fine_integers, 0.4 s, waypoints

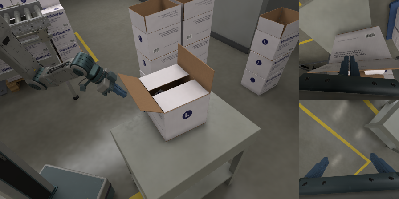R 724 -239 356, 0 0 -100, 0 100 0, 110. L 474 341 270, 54 19 -82, -33 95 0, 3. Camera 797 -204 821, -25 67 -70, 96 25 -11
72438,-23935,35573,7,-31396,33,11000,47448,34098,26958,-4205,25062,1330,323

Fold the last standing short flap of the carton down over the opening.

72417,-23994,35579,3,-31404,27,11000,52608,37869,31001,-4249,25184,1371,662
